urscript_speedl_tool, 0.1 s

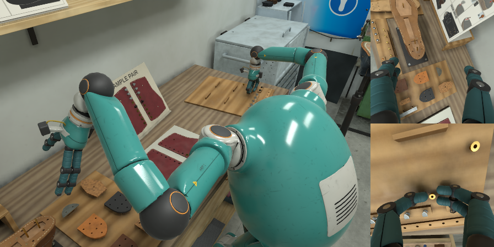R 376 776 1386, 0 100 0, 56 0 83, 14, tips 0 -16 129, 12 15 130, -12 15 130. L -319 482 489, -54 82 -18, -55 -19 81, 126, tips 0 75 145, 12 -74 147, -12 -74 147. Base. Camera 1611, 0 58 81, 100 0 0

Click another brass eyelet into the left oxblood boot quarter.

speedl(in_tool([0.000, 0.000, 0.000, 0.00, 0.00, 0.00]), a=5) # right
rq_move(234) # right
set_thumb([0.000, 0.035, -0.002]) # right
set_index([0.000, -0.026, 0.010]) # right
set_middle([0.000, -0.052, 0.008]) # right
speedl(in_tool([0.000, 0.000, 0.000, 0.00, 0.00, 0.00]), a=5) # left
rq_move(0) # left
set_thumb([0.000, 0.000, 0.000]) # left
set_index([0.000, 0.000, 0.000]) # left
set_middle([0.000, 0.000, 0.000]) # left
set_base([0.000, 0.000, 0.00])
